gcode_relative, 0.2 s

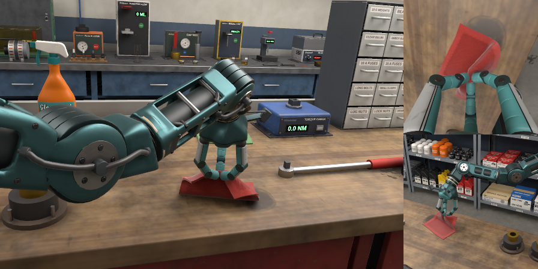R 608 415 967, 8 22 -97, -34 -91 -23, 5, tips 0 -11 149, 9 5 148, -9 5 148. Camera 370 -221 1288, 27 90 -33, 96 -27 6

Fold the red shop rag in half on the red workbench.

G91 G1 X7.8 Y19.2 Z-5.2 A5.2 B-1.9 C-0.1 S24.0
